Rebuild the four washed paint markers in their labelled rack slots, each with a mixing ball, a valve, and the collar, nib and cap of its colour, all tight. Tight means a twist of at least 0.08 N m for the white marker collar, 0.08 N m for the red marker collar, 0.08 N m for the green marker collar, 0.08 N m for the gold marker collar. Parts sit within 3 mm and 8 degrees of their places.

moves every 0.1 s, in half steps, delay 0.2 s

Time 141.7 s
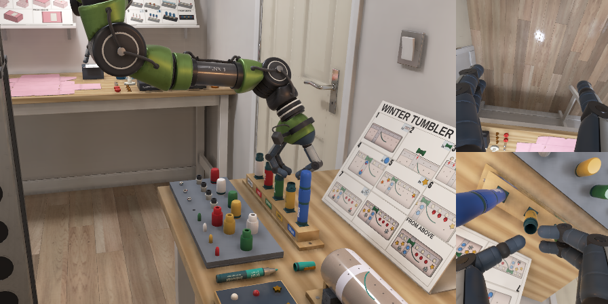C519 R539603506500600500418500557015t500483629i512516630m488516631e445529486 L384568720500600500406500465126t500575645i512426647m488426647e393511639

R435492520500518500500
R430496522500520500500
R423498523499522502500
R418502524499524502500
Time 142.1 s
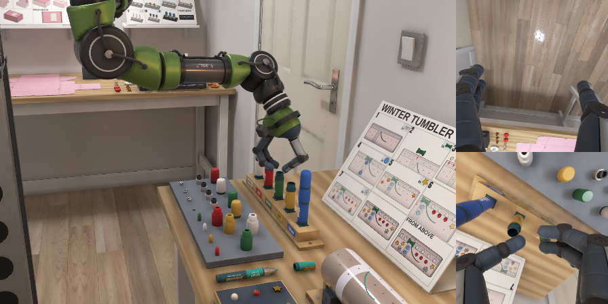C519 R530600509501600500421500561015t500483629i512516630m488516631e439530484 L384568720500600500406500465126t500575645i512426647m488426647e393511639

R414504522499524502500
R414508524502524501500
R415514527502526501500
R416520529502526501500
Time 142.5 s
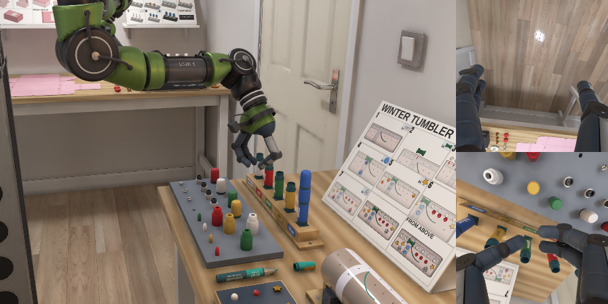C519 R517600513501600499430501571015t500483629i512516630m488516631e431530481 L384568720500600500406500465126t500575645i512426647m488426647e393511639

R418526530500526500500
R418530528499526502500
R419530526501526503500
R419530526501524503500
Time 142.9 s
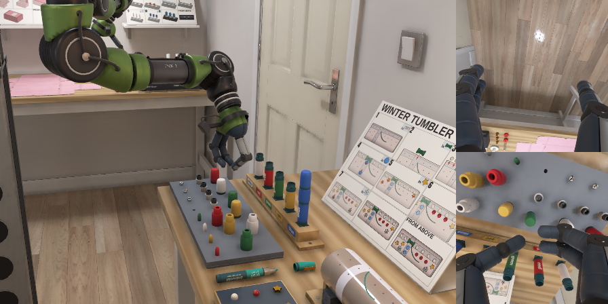C519 R502603519501600500442501581015t500483629i512516630m488516631e426531478 L384568720500600500406500465126t500575645i512426647m488426647e393511639

R423532523502520501500
R430536520500516500500
R444544515
R461550509
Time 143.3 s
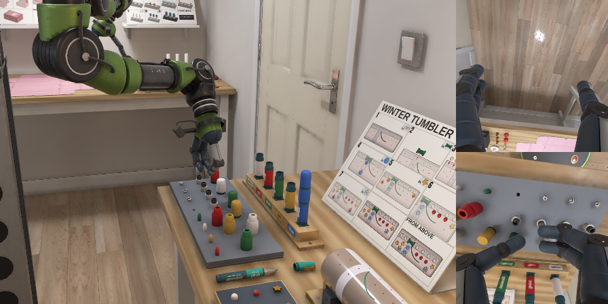C519 R488609524501600500454501589015t500483629i512516630m488516631e425531476 L384568720500600500406500465126t500575645i512426647m488426647e393511639

R477552503501502503500
R490550498
R495544496
R495536496
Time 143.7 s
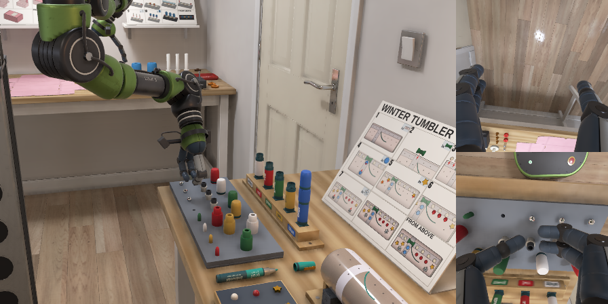C519 R481617526501600499458501591015t500483629i512516630m488516631e426531477 L384568720500600500406500465126t500575645i512426647m488426647e393511639

R497522497
hold
hold
hold
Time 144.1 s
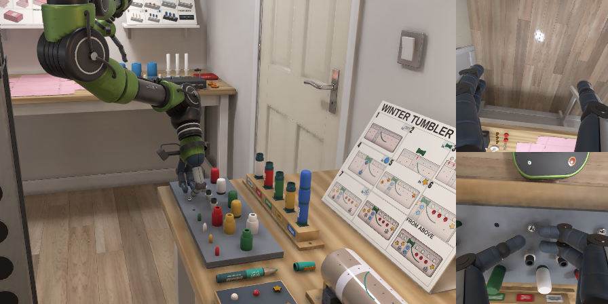C519 R480624526500600499459500591015t500483629i512516630m488516631e427531478 L384568720500600500406500465126t500575645i512426647m488426647e393511639

R498504499
R498510499
R498514499
R498516499
R497516497
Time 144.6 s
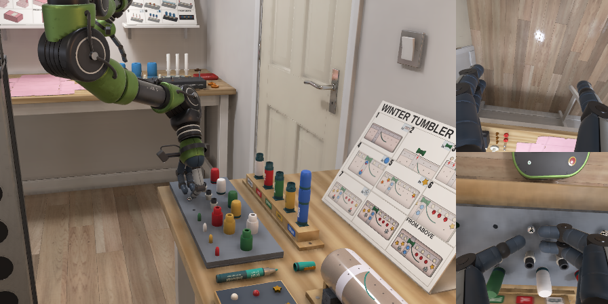C519 R480625526500600500459500591015t500483629i512516630m488516631e427531479 L384568720500600500406500465126t500575645i512426647m488426647e393511639

R497514497
R497510497
hold
hold
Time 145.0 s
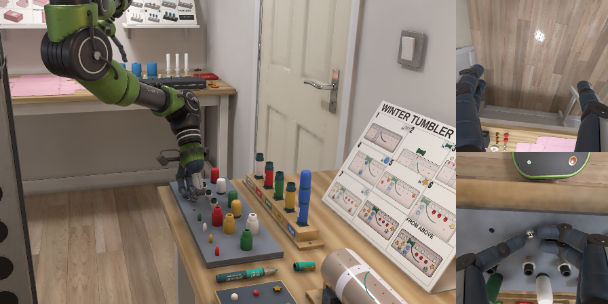C519 R480628526500600500459500591015t500483629i512516630m488516631e428531480 L384568720500600500406500465126t500575645i512426647m488426647e393511639

Rt500503501i500496501m500496500
Rt500504501m500495500
Rt500504501i500495501m500495500
Ri500499500m500499500
Rt500502499i500498499m500498499
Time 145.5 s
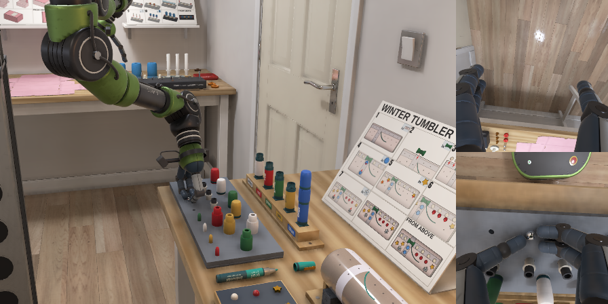C519 R480628526500600499459501591011t500485629i512514631m488513631e428531480 L384568720500600500406500465126t500575645i512426647m488426647e393511639

Rt500502498i500498498
Rm500498499
Rt500502499i500497499m500498499
Rt500501501i500499500m500499500
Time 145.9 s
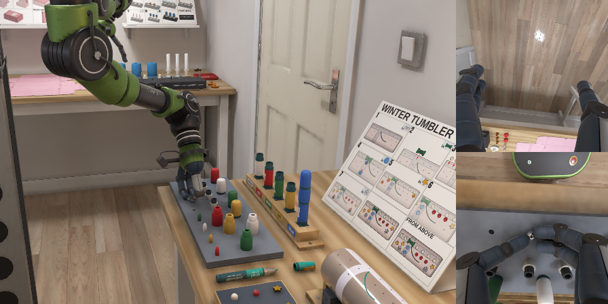C519 R479628526500600499459501591006t500488628i512511630m488511630e428531480 L384568720500600500406500465126t500575645i512426647m488426647e393511639

Rt500500501
hold
Rt500501500
Ri500498500m500499500
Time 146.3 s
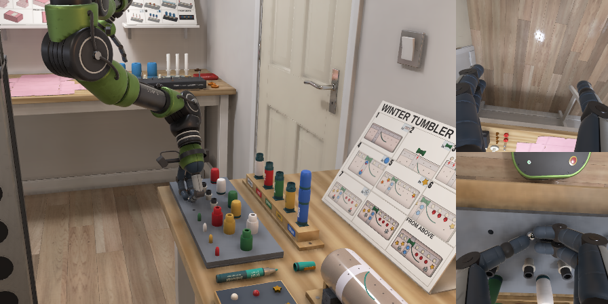C519 R479628526500600500459500591004t500488628i512511630m488509630e428531480 L384568720500600500406500465126t500575645i512426647m488426647e393511639

R501494498t500502499i500498499
R501488498
R501484498t500503499i500497499
R500484496
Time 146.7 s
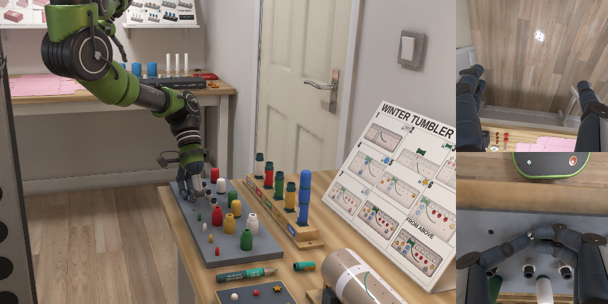C519 R479628526500600500459500591004t500488628i512510631m488509630e428531480 L384568720500600500406500465126t500575645i512426647m488426647e393511639

R500488496m500499500
hold
Ri500496498
Rt500501500
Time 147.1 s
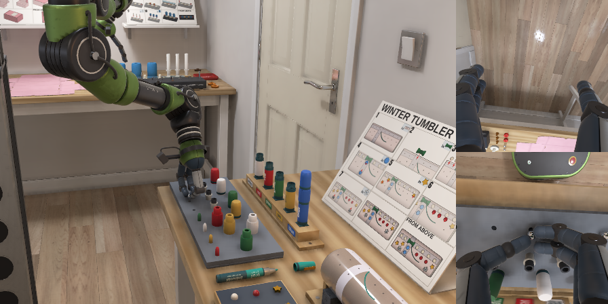C519 R480626526500600500459500591002t500490628i512510631m488508630e427531479 L384568720500600500406500465126t500575645i512426647m488426647e393511639

hold
Ri500497498
hold
Rt500500501
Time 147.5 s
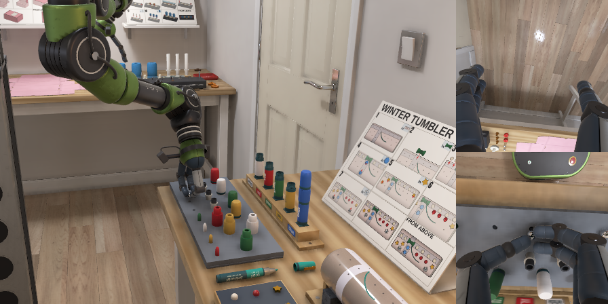C519 R480625526500600500459500591002t500490628i512510631m488508630e427531479 L384568720500600500406500465126t500575645i512426647m488426647e393511639

hold
hold
Rm500501501
Ri500498499
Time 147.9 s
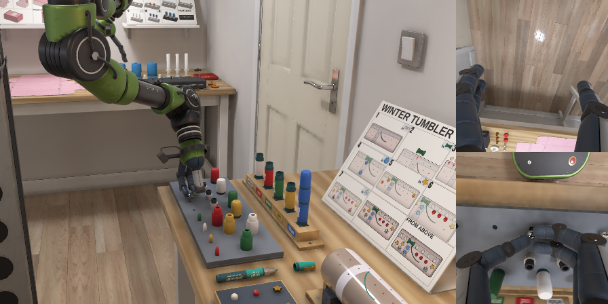C519 R480625526500600500459500591003t500489629i512510631m488508630e427531479 L384568720500600500406500465126t500575645i512426647m488426647e393511639

hold
hold
Rt500500499
hold
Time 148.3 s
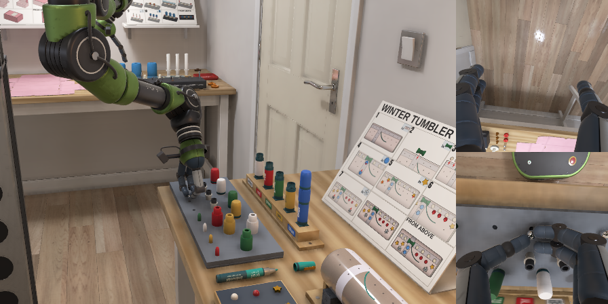C519 R480625526500600500459500591003t500489630i512510631m488508631e427531479 L384568720500600500406500465126t500575645i512426647m488426647e393511639

R499504497
R499506497
R499510497t500501500
R499512497t500502499i500498498m500500499
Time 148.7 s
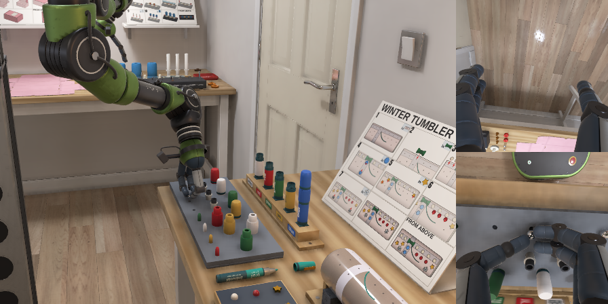C519 R480626526500600500459500591003t500489629i512510631m488508631e427531479 L384568720500600500406500465126t500575645i512426647m488426647e393511639

R498514499m500499499
R498512499i500497498
hold
Rt500502500
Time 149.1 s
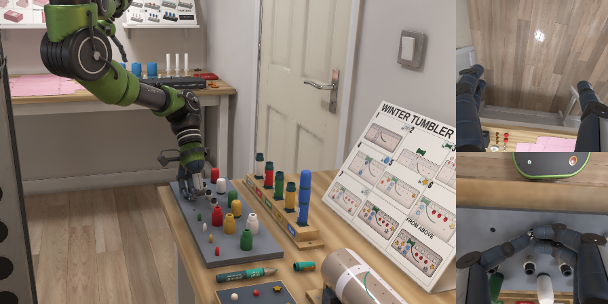C519 R480628526500600500459500591003t500489629i512510631m488508630e428531480 L384568720500600500406500465126t500575645i512426647m488426647e393511639

hold
Ri500496499m500499500
hold
Ri500497499
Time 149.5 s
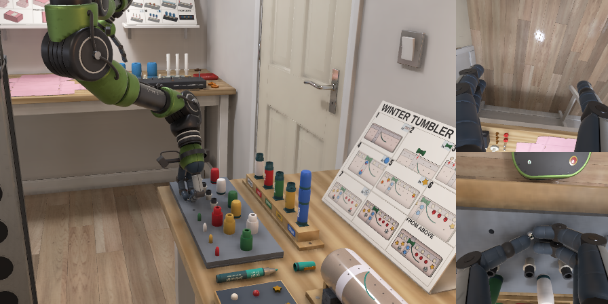C519 R480628526500600500459500591002t500490628i512510631m488507630e428531480 L384568720500600500406500465126t500575645i512426647m488426647e393511639

hold
Rt500501500m500501500
Ri500498499
Rt500500501
R498496499
R498486499
R499474497t500501500
R499464497
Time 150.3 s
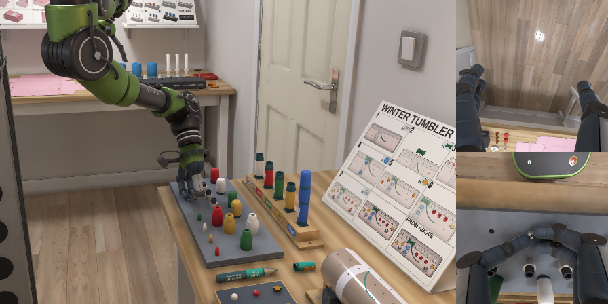C519 R480628526500600500459500591002t500489629i512510631m488508630e428531480 L384568720500600500406500465126t500575645i512426647m488426647e393511640

R500458496t500501499
R503452497i500498499
R511448496500498500500m500501500
R519446495500496500500
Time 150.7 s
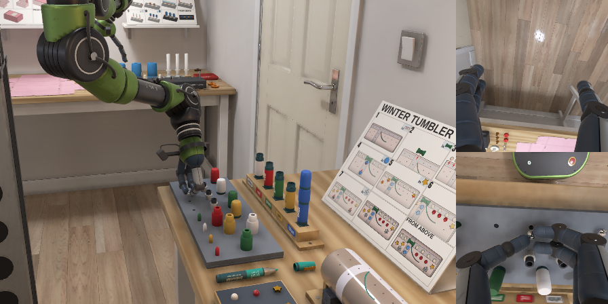C519 R480623526500600500459500591003t500489629i512510631m488508630e427531478 L384568720500600500406500465126t500575645i512426647m488426647e393511639

R533448494500494500500
R544452495500494500500
R552456496500494500500t500502499i500497498m500499500
R558458497501494498500
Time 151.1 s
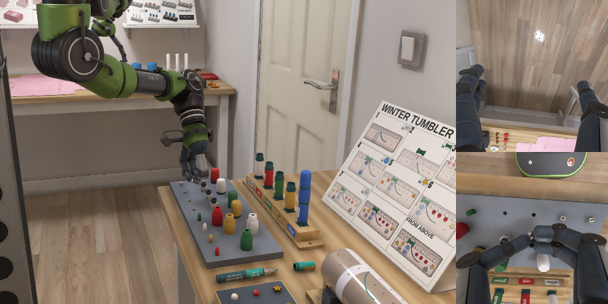C519 R483614525500600500457500590003t500489629i512510631m488509630e425531476 L384568720500600500406500465126t500575645i512426647m488426647e393511639

R561462496501492498500
R563464494500492500500
R564466493500492500500
R567468490500492500500
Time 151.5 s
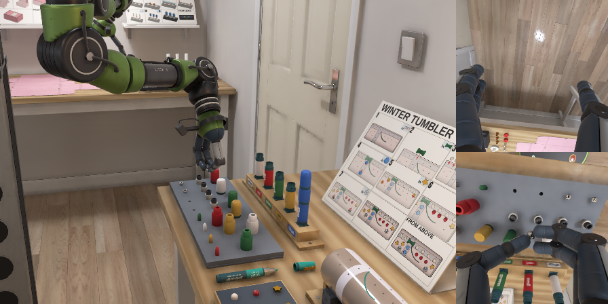C519 R493607525500600500453500588003t500489629i512510631m488508630e427531478 L384568720500600500406500465126t500575645i512426647m488426647e393511639

R570472489499492497500i500498499
R572476489499492497500t500501500
R572484494501492498500
R571492496500492500500
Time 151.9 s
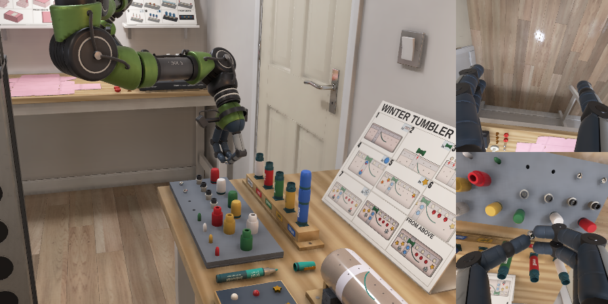C519 R504601524500600500449500586002t500489629i512510631m488508630e431530482 L384568720500600500406500465126t500575645i512426647m488426647e393511639

R571498498500492500500m500501501
R570500495500492500500
R565500495
R561500494501496498500t500500499
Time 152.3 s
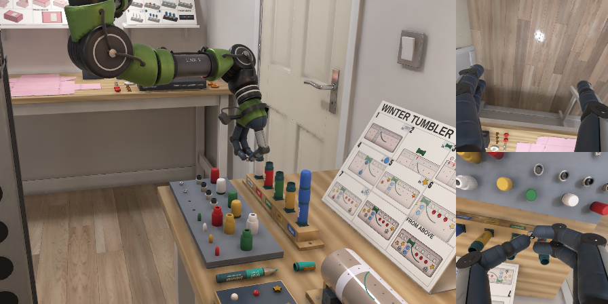C519 R517599523500600500445500583003t500489629i512510631m488508630e439530487 L384568720500600500406500465126t500575645i512426647m488426647e393511639

R557500494
R551500492
R544504493t500501500
R535510493t500502499m500499499
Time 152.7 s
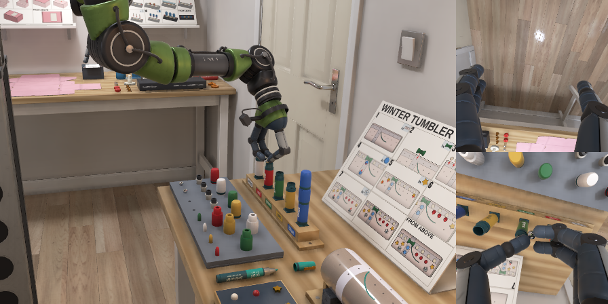C519 R528600523500600500442500582003t500489629i512510631m488508631e446528491 L384568720500600500406500465126t500575645i512426647m488426647e393511639

R523516497t500503499i500497498
R510520498
R501514498t500502500
Rt500501500
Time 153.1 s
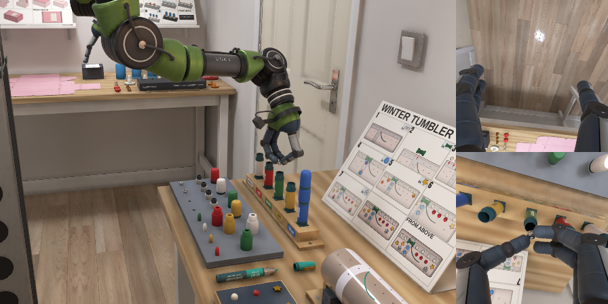C519 R535601522500600500442500582003t500489629i512510631m488508630e452526493 L384568720500600500406500465126t500575645i512426647m488426647e393511639

Ri500498499
Rt500500499m500501500
R499500497500498500500t500499500
hold
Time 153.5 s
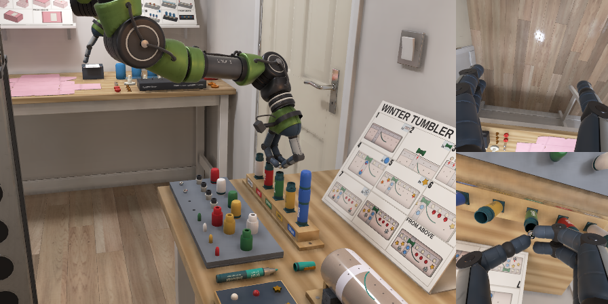C519 R535603522500600500442500582002t500490629i512510631m488508630e453526494 L384568720500600500406500465126t500575645i512426647m488426647e393511639

Rt500501500
Rt500502499i500497498m500499500
R499502497t500503499
R499506497
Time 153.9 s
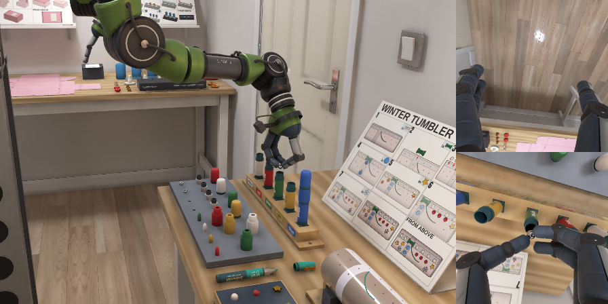C519 R535603522500600500442500581003t500489629i512510631m488509630e453526494 L384568720500600500406500465126t500575645i512426647m488426647e393511639

R499510497t500501500
R498512499
Ri500498498
Ri500498499
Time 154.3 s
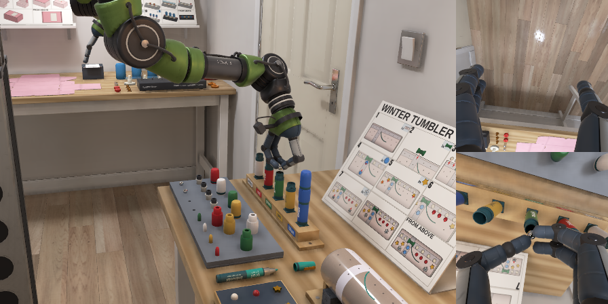C519 R535604522500600500442500581002t500490628i512510631m488508630e453526494 L384568720500600500406500465126t500575645i512426647m488426647e393511639

Ri500499500
Rt500499500i500501500m500501500
Rt500498500i500502500m500503500
Rt500496500i500504500m500504500
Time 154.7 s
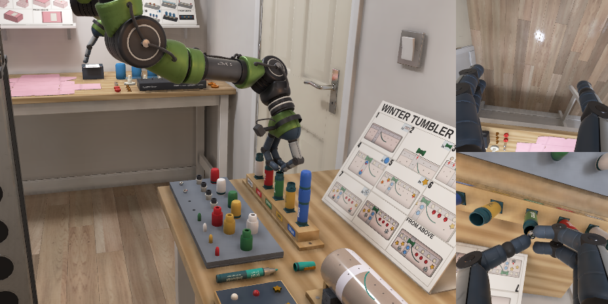C519 R535606523500600500442500581002t500490629i512510631m488508630e453526494 L384568720500600500406500465126t500575645i512426647m488426647e393511639

Rt500494500i500506500m500507500
Ri500504499
hold
Rt500499501m500502501
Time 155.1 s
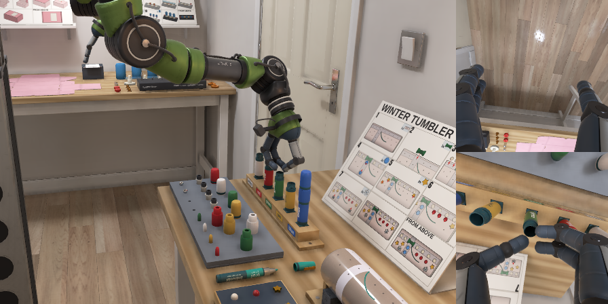C519 R535606523500600500442500581009t500486629i512514631m488511630e453526494 L384568720500600500406500465126t500575645i512426647m488426647e393511639

hold
hold
Rm500501500
R499492497
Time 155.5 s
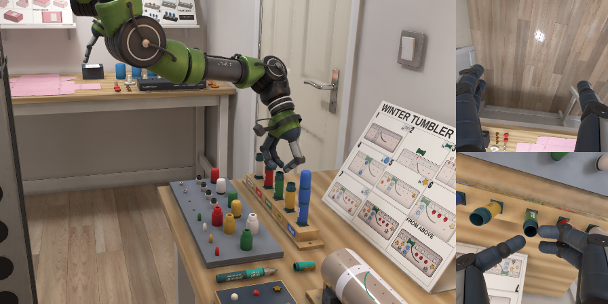C519 R535606523500600500442500581015t500483629i512516630m488515630e453526494 L384568720500600500406500465126t500575645i512426647m488426647e393511639

R497480497
R489472500
R477472503
R459478509500502500500
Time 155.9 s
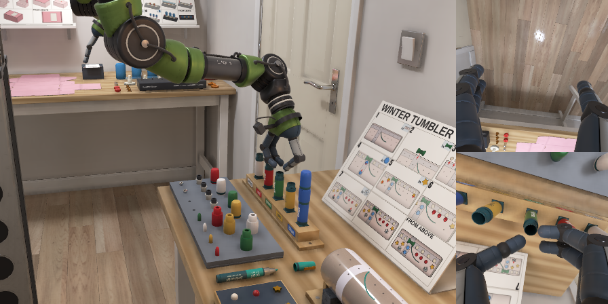C519 R535604522500600500442500581015t500483630i512516630m488516630e453526494 L384568720500600500406500465126t500575645i512426647m488426647e393511639

R444486513500504500500
R432492517
R423496517500506500500
R417498517500506500500
